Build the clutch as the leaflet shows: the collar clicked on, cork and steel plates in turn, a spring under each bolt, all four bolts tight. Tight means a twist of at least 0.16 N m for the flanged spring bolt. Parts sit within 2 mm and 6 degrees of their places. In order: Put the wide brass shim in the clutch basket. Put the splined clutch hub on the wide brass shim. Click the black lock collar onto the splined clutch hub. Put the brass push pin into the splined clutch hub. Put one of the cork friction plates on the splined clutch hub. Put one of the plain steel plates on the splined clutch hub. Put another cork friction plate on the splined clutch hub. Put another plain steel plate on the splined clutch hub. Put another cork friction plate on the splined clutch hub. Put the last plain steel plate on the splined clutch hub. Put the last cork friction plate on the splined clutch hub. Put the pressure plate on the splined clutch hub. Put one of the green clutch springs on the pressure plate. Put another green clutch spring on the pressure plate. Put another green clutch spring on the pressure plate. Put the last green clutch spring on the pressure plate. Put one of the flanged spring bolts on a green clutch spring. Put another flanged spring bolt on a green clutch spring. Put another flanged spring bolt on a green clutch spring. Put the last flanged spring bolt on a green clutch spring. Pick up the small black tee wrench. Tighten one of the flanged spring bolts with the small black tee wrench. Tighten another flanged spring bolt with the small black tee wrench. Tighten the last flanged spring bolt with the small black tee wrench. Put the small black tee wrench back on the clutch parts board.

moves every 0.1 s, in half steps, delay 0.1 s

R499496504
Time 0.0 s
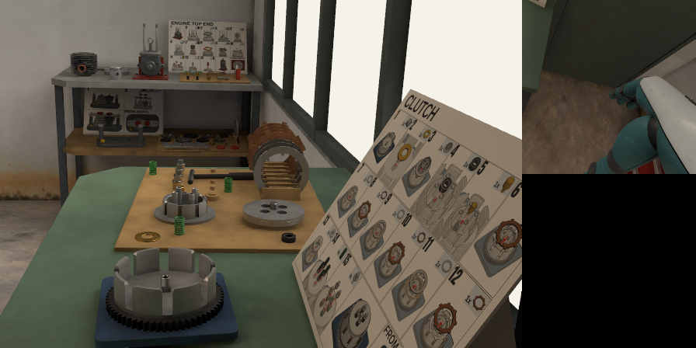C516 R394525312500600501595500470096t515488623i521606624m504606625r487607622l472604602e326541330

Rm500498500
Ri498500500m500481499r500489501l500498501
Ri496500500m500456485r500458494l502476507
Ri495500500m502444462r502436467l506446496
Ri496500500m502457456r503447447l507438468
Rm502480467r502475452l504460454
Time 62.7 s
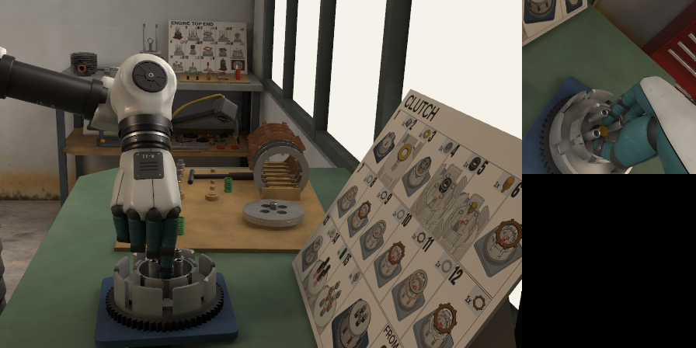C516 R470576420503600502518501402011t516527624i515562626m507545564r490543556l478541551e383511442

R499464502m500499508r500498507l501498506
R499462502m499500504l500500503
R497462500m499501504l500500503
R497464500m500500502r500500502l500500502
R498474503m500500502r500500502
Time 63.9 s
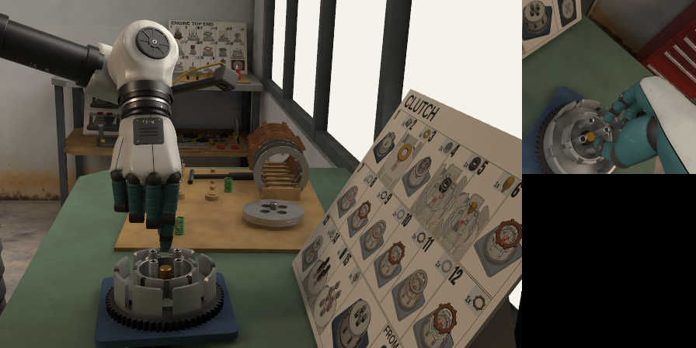C516 R470566420503600502518501402015t515526625i515569626m506543577r490540566l479540559e384498435

Rt500466499i506530500m498538547
Rt500469497i505527497m500560539
Ri506517496m502548519
Rt500491498m502530503
Rm501511499
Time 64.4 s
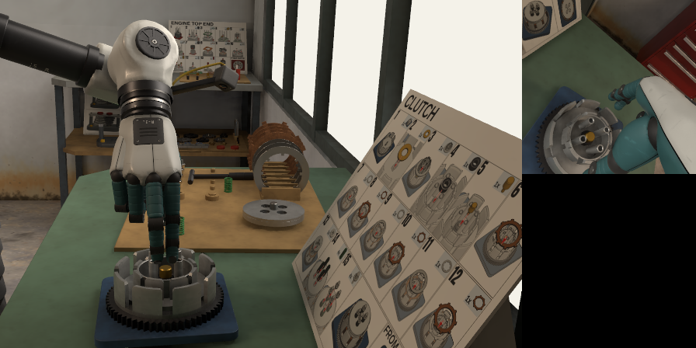C516 R470566420503600502518501402096t515489623i523602625m506600625r490540566l479539560e384498435

hold
R501496508500502497500t500511501i500491500m500488500
R509496520501508493500m500488500
R517482536502510488500t500515501m500488500
R526458554502508488500t500512500i500492499m500488500
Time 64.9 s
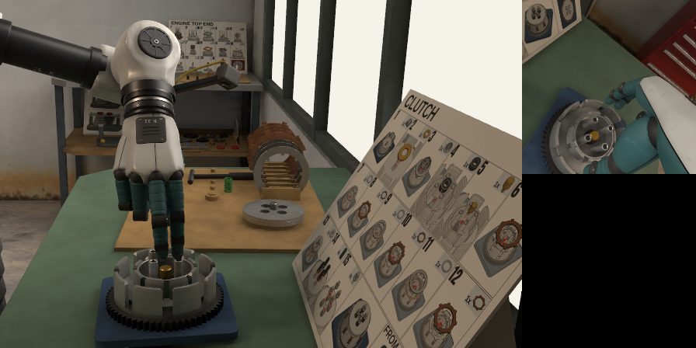C516 R473565423508600502514501401079t515499624i523593626m506594625r490540566l479539560e385502438

R529432569502504488500t500513500i501490500m500488500
R530414585503502490500t500513500i500489500m500488500
R524412596503498490500t500512500i500489500m500488500
R518418606503494487500t500510500i500489500m500488500
R513440615504492485500t500509500i500488500m500488500
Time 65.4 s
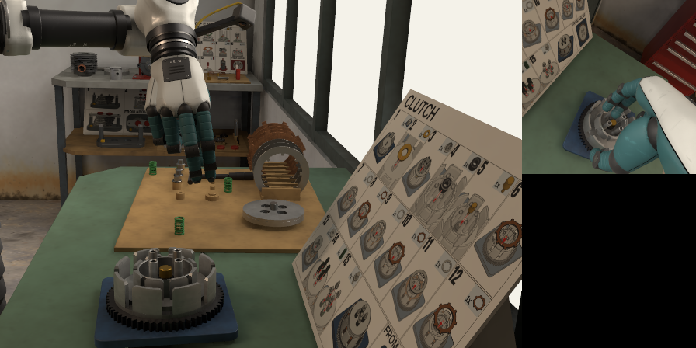C516 R480546445518598504514501401043t515518624i523577626m506575626r490540566l479539560e390508444

R512466627507492482500t500509500i500487500m500488500
R511490634508494481500t500510500i500487500m500489500
R510506638509496479500t500510500i500493500m500494500
R510514638508500481500t500503499i500496499m500497499
R509516640508502483500t502518494i499489496m500490496r500501498l500501498
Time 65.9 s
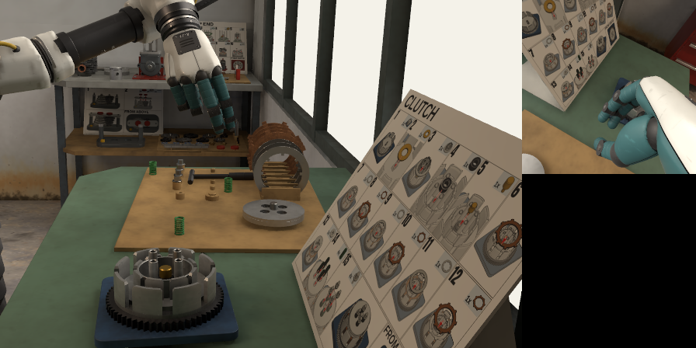C516 R484543479534593511519505402016t515531624i524562626m506562625r490540566l479539560e394531474

R507516639506506487500t501505499i500496499m500497499r499500500l500500499
R506514637503508490500t501516495i499492498m500493497r500500498l500500498
R507514636502510491500t499493503i501505502m500505502r500500501l500500501
R510512636501510493500r500500501
R513510635499510494500
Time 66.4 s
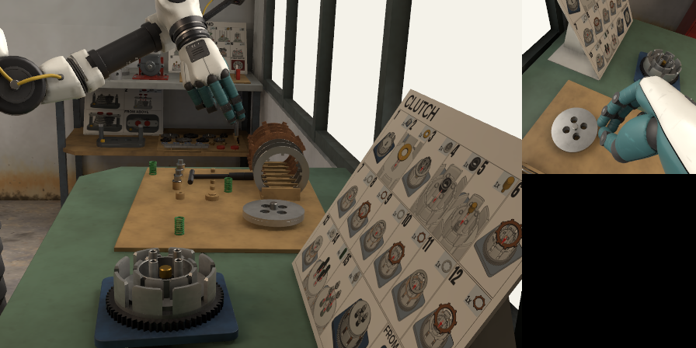C516 R487547514543590511512506401007t515537623i524558625m506559624r490540565l478539559e394537514

R514508636497510495500
R514510631495508493500
R514512624493506492500
R512514604495502491500
R511518576496500492500
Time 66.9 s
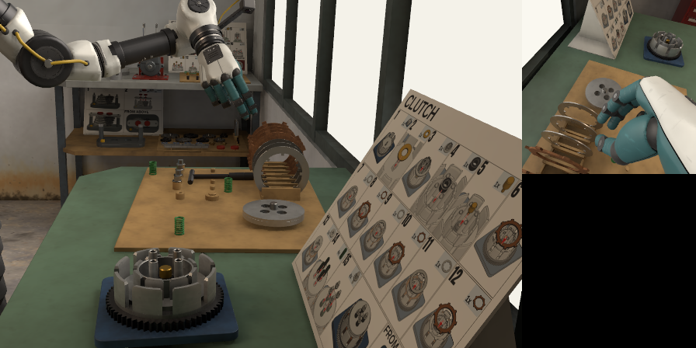C516 R492550546548587503506501400013t515533624i524560625m506561625r490540566l478539559e395526540

R511524544498500496500
R515526520
R512522504
R506510499
hold
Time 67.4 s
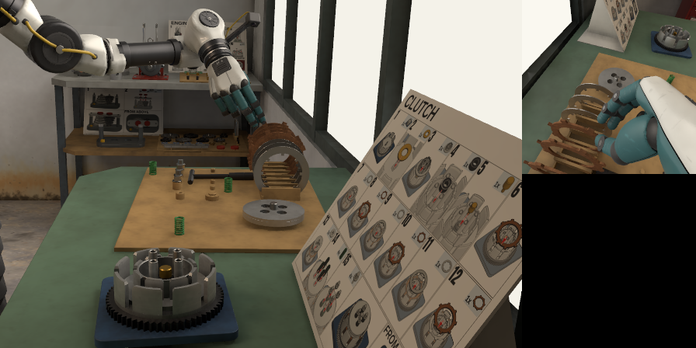C516 R496557552550587502506500400013t515533624i524560625m506561625r490540566l478539559e398522543

hold
R503508500
R510522497
R514528498
R513524500
R512518502
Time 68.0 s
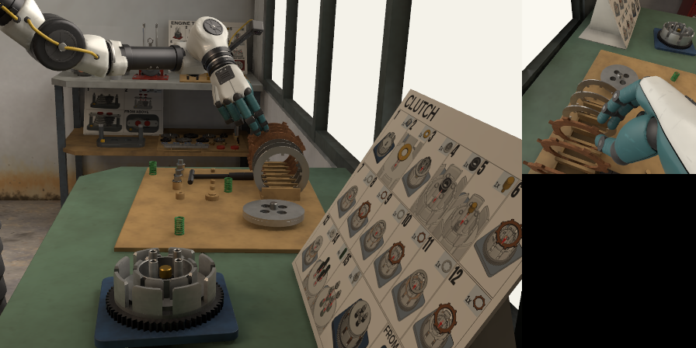C516 R498561552550587503506500400013t515533624i524560625m506561625r490540566l478539559e400520543

R509516502
R504506501
hold
R497496500
hold
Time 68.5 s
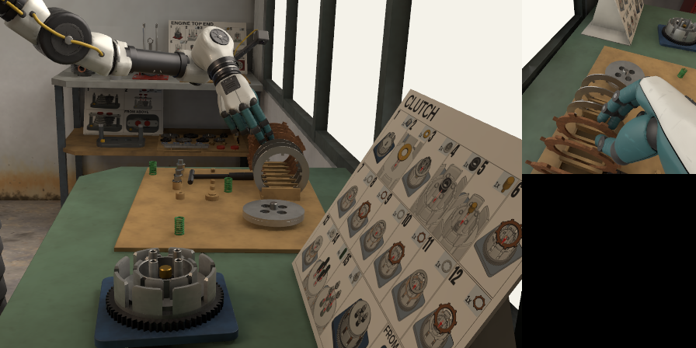C516 R500565552550587503506500400013t515533624i524560625m506561625r490540566l478539559e402518543

hold
Rt500506500i500495500m500496500
hold
Ri499495500m500495500
Rt500505500i499495500m500495500
Rt500504500i500495500m500495500
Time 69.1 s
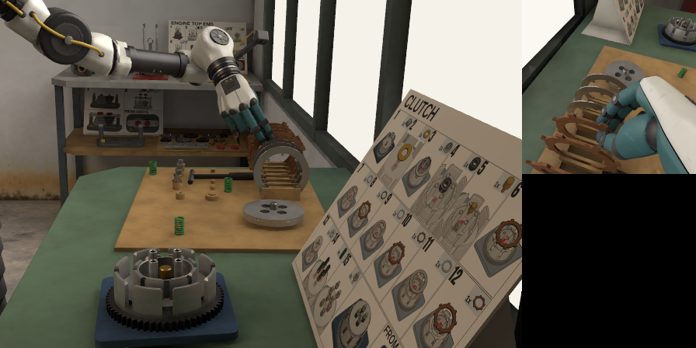C516 R500565552550587503506500400002t515538625i524555626m506556625r490540566l478539559e402518543

Rt500501500m500495500
Rt500505498i499498499m500499499
Rt501513495i498495497m500496497r500501498l501500498
Rt502520492i498493496m499494495r500500497
Ri498491496m499492496l501500497
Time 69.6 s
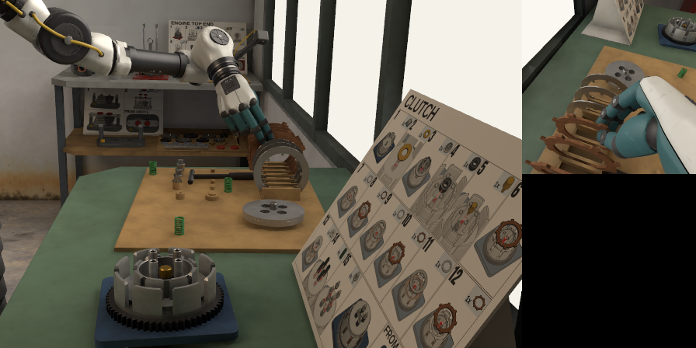C516 R500565552550587503506500400000t515540624i524553625m506554625r490541564l479539558e402518543

Rr500500497
R497494500r500500497l501500498
R497486500l500500498
R497476500r500500497l500500498
R497462500
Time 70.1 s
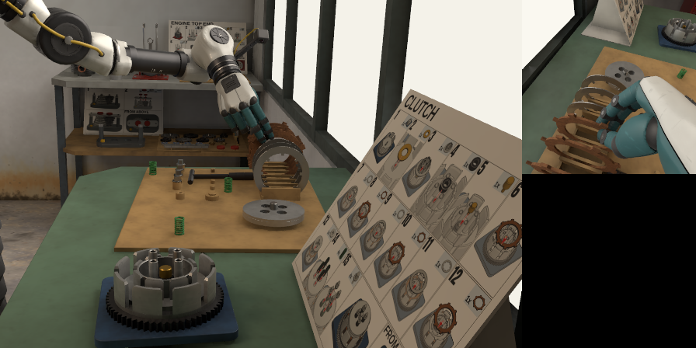C516 R500563552550587503506500400000t515540624i524553625m506554625r490540560l479540555e402518543

R497452500r500501497l500501498
R494434501499498502500
R493420499498492506500
R491408495493480512500m500492496r500501498l500501498
R488406493488470521500
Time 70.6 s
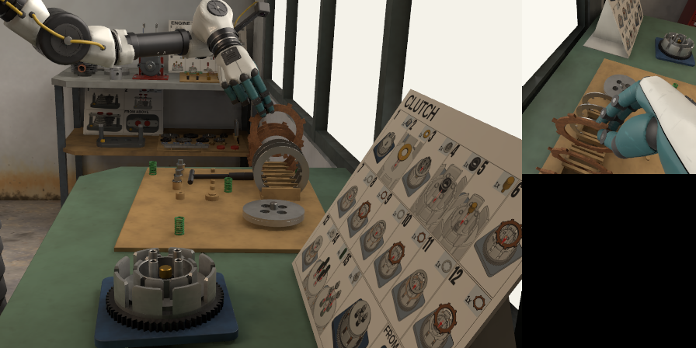C516 R499546551546589504513498401000t515541624i524553625m506554625r490541557l478541552e401519543

R483418486484462526500
R484432482480456528500r499502499
R483452476479454529500
R484460472479454529500
R484470469480454528500
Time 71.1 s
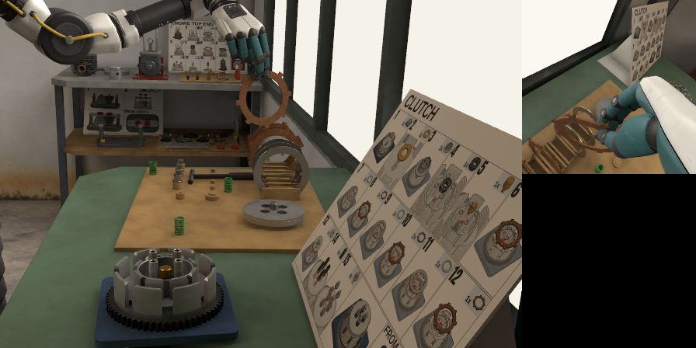C516 R495531546521598502550491414000t515541624i524553625m507554625r490543556l478541551e403519541

R485478465479454527500
R485486458479454527500
R487490452479454527500
R489496443480452528500
R489502433480452528500
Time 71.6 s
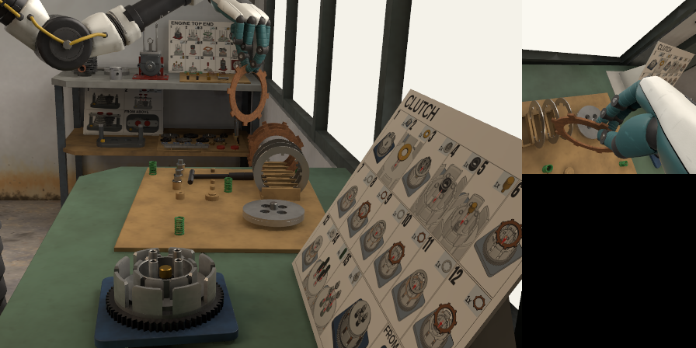C516 R491528534498599488582495443000t515541624i524553625m507554625r490543556l478541551e406521532

R490510423480454528500
R489516414480454528500
R488522406480454528500
R486524402482454529500
R484528398481456531500
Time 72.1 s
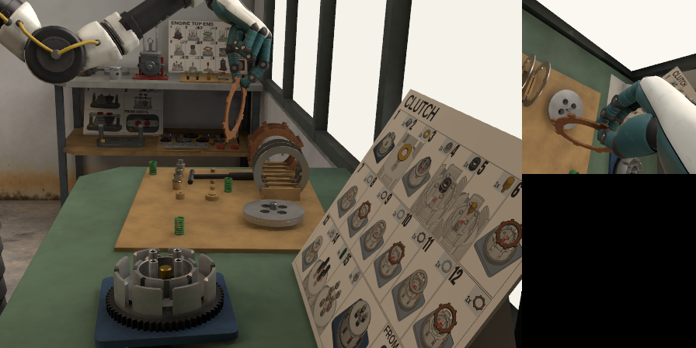C516 R488534510482593468597512481000t515541624i524553625m507554625r490543556l478541551e407526513

R482528397479456529500
R480530397478456531500
R477528400479458532500
R476526404479460532500
R474526408478460534500
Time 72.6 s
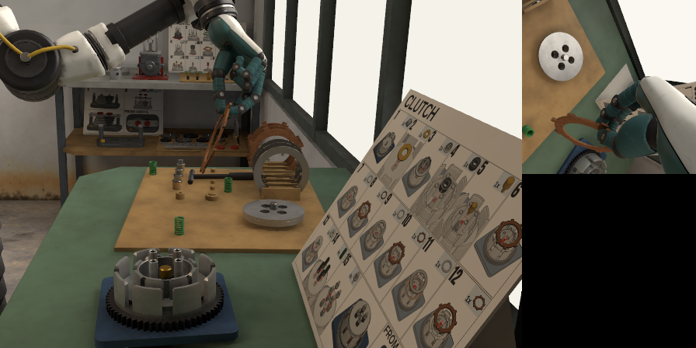C516 R483542483475578443591539513000t515541624i524553625m507554625r490543556l478541551e405527489

R474524413478458534500
R474524418478458534500
R475522422478460534500t503518493
R474522426478460534500
R476520430478460534500
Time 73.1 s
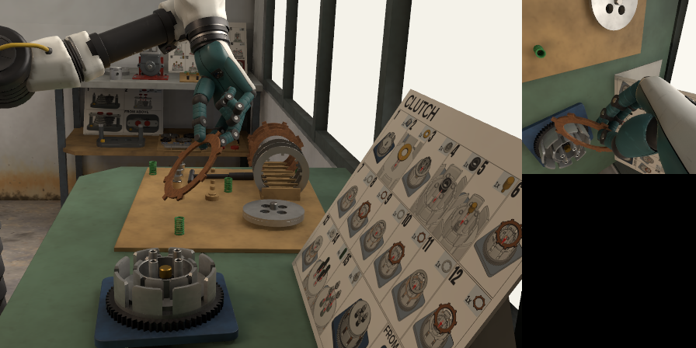C516 R477548461479558421566568532000t515541624i524553625m507554625r490543556l478541551e400526474

R478520431480460535500
R479520433481460536500
R478522434481460536500
R478524434481462536500
R479526440483464538500
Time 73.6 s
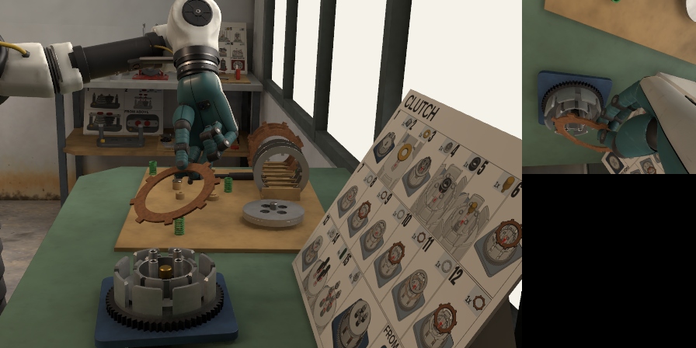C516 R472554442494538408527590535000t515541624i524553625m507554625r490543556l478541551e395525465

R481526449485468534500
R484530459488472528500
R490530474493482518500
R494532488497490508500
R497518498
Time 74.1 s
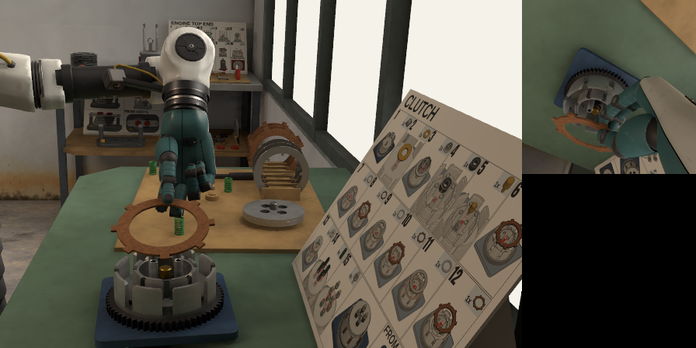C516 R470562433506530405500595530000t515541624i524553625m507554625r490543556l478541551e392526464

R498506503499500502500
R499496502
R499496502500500500500
hold
hold
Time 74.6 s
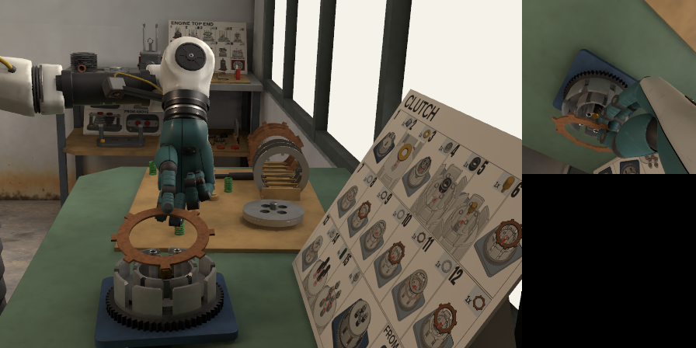C516 R470563433506530405500595530000t515541624i524553625m507554625r490543556l478541551e392526465

R499506502506500499500
R499516502511500499500
R500518500510500500500
R498514499506500499500
R499512502
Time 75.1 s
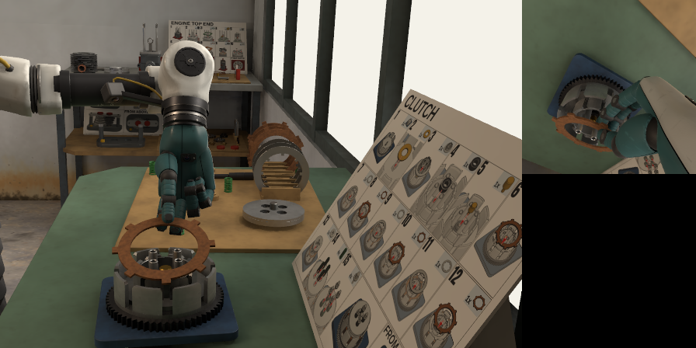C516 R470567432506536407500593536000t515541624i524553625m507554625r490543556l478541551e392526464

R499510502
hold
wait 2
R498496503t502509497i499495498m499496498
Rt500501500i500499500m500499500
Rt500498500i500502500m500502500
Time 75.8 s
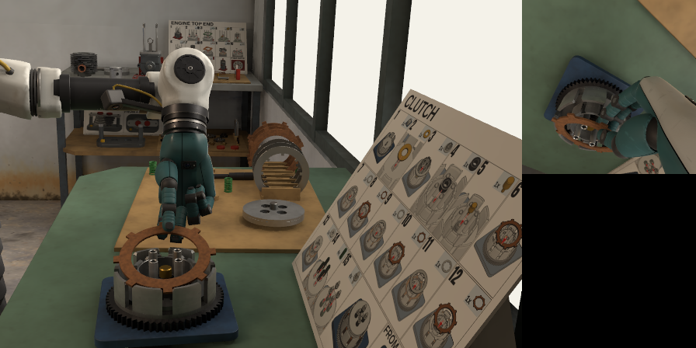C516 R470569433506536407500593536000t515540624i524553625m506554625r490543556l478541551e392527464

R498498503503500500500t500496500i500504500m500504500
R498496503513500503500
R496494505527498504500
R497492508539498505500
R495494509548498507500i500501500
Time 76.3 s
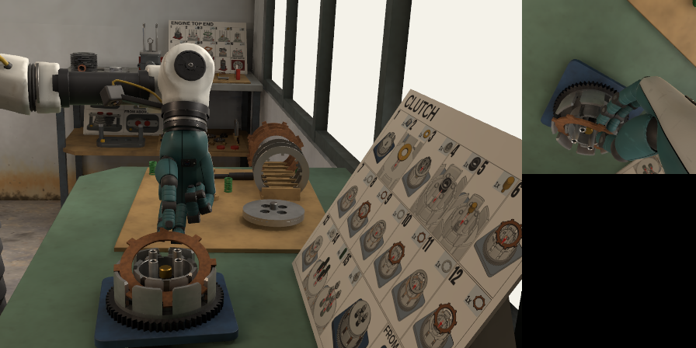C516 R470569434507548412498588548007t515536624i524558625m506558625r490543556l478541551e392522458

R497496508553498507500r500498502l500499501
R498500503556500506500t500499500m500501500r500499504l500499503
R498502499557500505500r500498507
R500504497555502505500l501498503
R500504497546502503500r500499505l501499505
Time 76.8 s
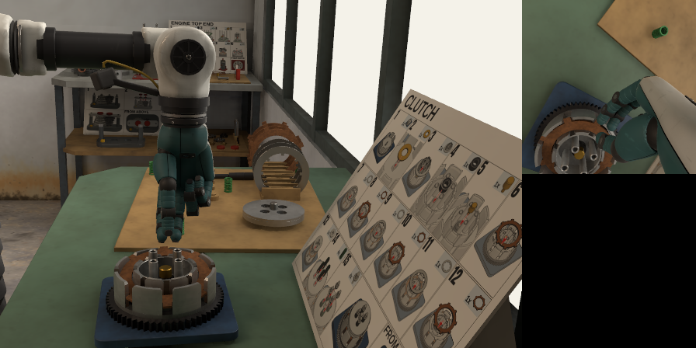C516 R469572435504582443493557582008t515535624i524558625m506559625r490541561l478540554e395508447

R498500499537500501500r500499503
R497480500523500500500r500500502
R498460503r500500502l500500502
R503456510501510498500
R508462516500520497500
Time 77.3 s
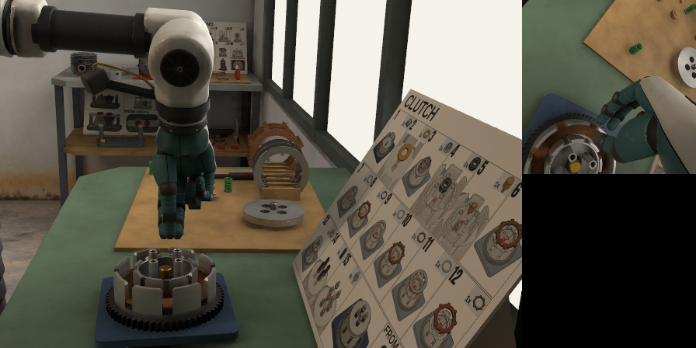C516 R470568436502593463494537593009t515535624i524558625m506559625r490540566l478539559e396502445

R516472528501532496500
R522478540502542494500
R525484548505550494500
R527486552506554492500
R528490555508556493500
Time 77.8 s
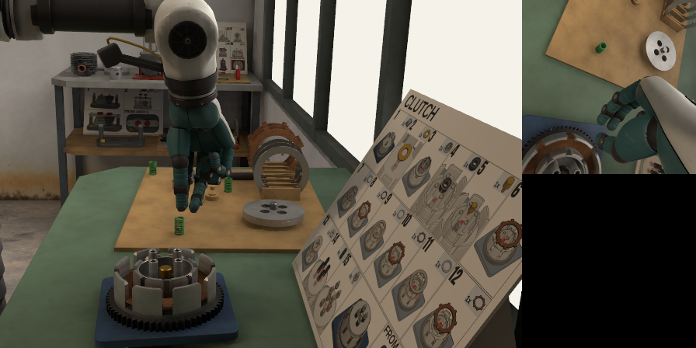C516 R475563445494594466527535590009t515535624i524558625m506559625r490540566l478539559e395501444

R527494560511556493500
R529496564512556492500
R527496562512554492500
R529498564515554491500
R529500566516554490500
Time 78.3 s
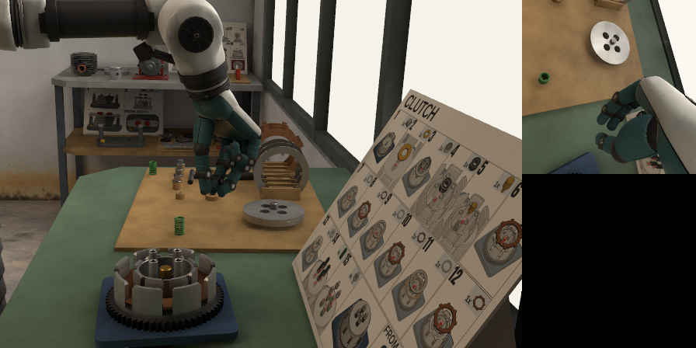C516 R483562460486597480569524568009t515535624i524558625m506559625r490540566l478539559e395507447

R526502570516552487500
R524504573514552486500
R524506573515552484500
R523506574515552481500
R518504571515552481500
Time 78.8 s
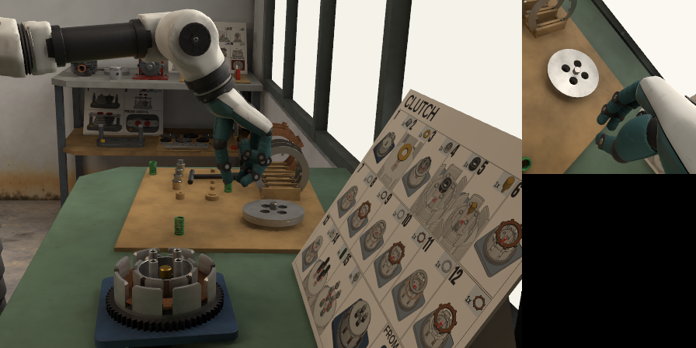C516 R491564479493600499595507531009t515535624i524558625m506559625r490540566l478539559e392519456

R514500570515552481500
R509496566516550480500
R506496561515550478500
R500494554515552481500
R499492550516552482500
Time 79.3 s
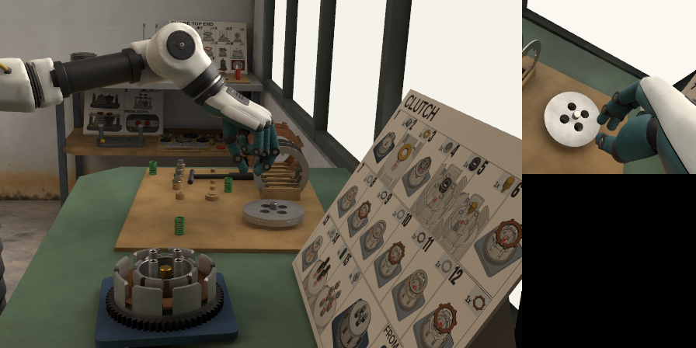C516 R495565496513598512598489486009t515535624i524558625m506559625r490540566l478539559e387534472

R497492546518552484500
R495494545520552485500
R492494542518550487500
R490494541521550486500
R489494540521550486500
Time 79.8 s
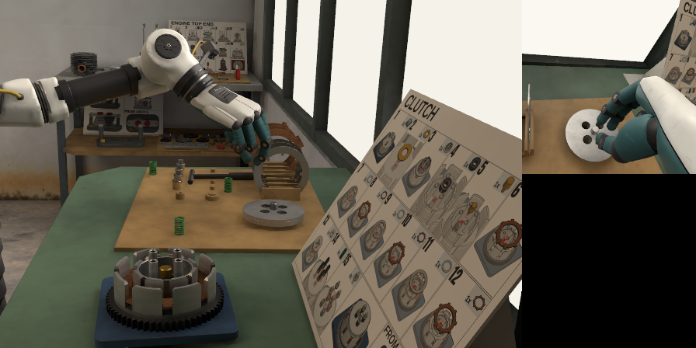C516 R495563507533593517579483442009t515535624i524558625m506559625r490540566l478539559e383542492

R487492538521550486500
R486490540522550485500
R485490542521550483500
R484488543522548482500
R482486545521548481500
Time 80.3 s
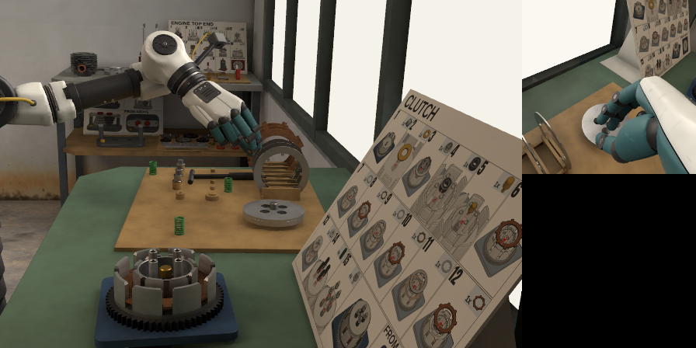C516 R492561517553584515544489411009t515535624i524558625m506559625r490540566l478539559e381544510

R482484545519546479500
R482486542518540481500
R488490534514530486500
R494496526509522489500
R506506515505514494500
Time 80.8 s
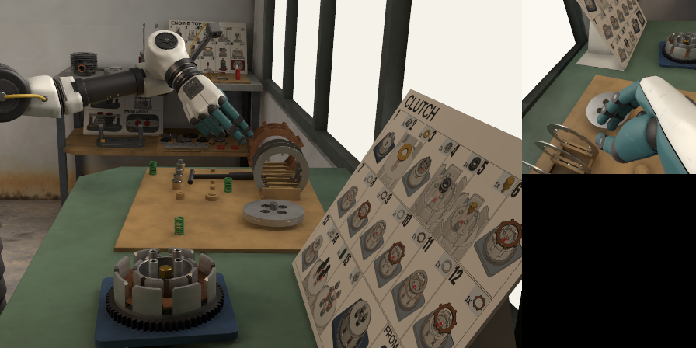C516 R490558527569572506510499400009t515535624i524558625m506559625r490540566l478539559e381542524

R515516507
R514510501
hold
R497496500
hold
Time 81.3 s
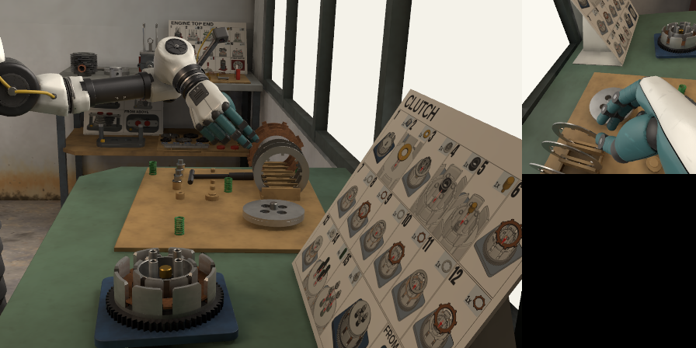C516 R493561528570571504506500400009t515535624i524558625m506559625r490540566l478539559e383540524

hold
R507508501t500498500i500502500m500502500
R517520501500498497500
R521524499
R520522501t500499500
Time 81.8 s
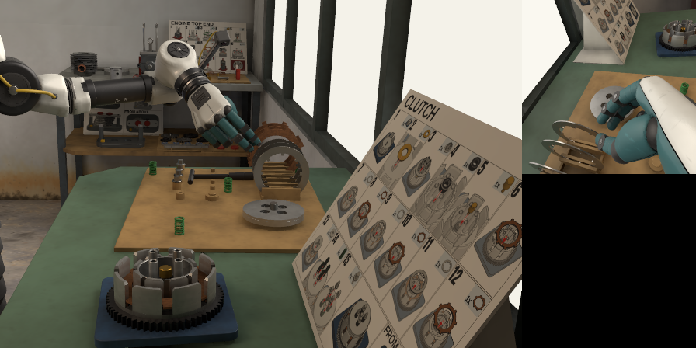C516 R495564528571570505506500400012t515534624i524560625m506561625r490540566l478539559e385539524

R519518502500500500500
R513514503
R507506501
hold
hold
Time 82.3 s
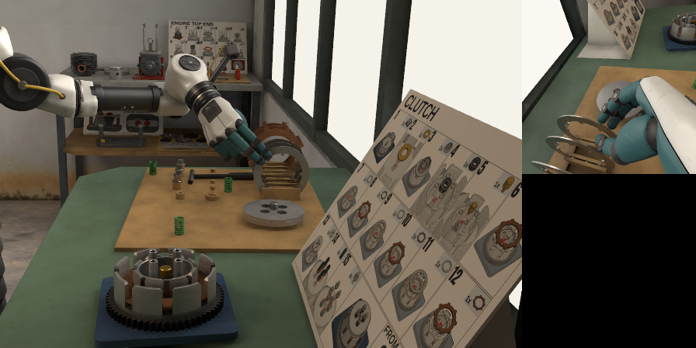C516 R499569528571570505506500400013t515533624i524560625m506561625r490540566l478539559e388538524

hold
Rt500505500i500495500m500495500
hold
Ri500495500m500495500
Rt500504500i500494500m500495500
Rt500504500i500495500m500495500
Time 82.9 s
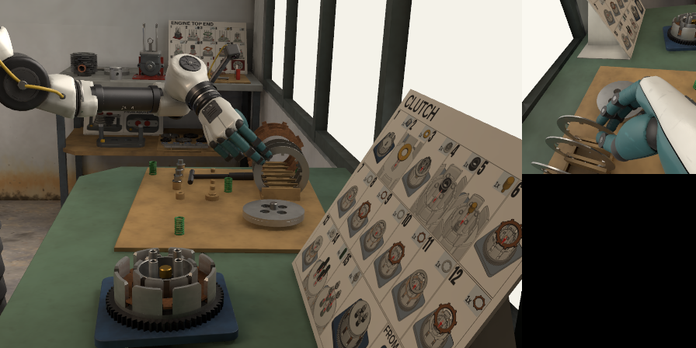C516 R499568528571570505506500400003t515538624i524555626m506556625r490540566l478539559e388538524

Rt500504500m500495500
Rt500503499i499497499m500499499
Rt501510496i498495498m499496497r500500498l501500499
Rt502517493i497492496m499493495r500500497l501500497
Rt502518492i497491496m499492495
Ri498490496r500500497
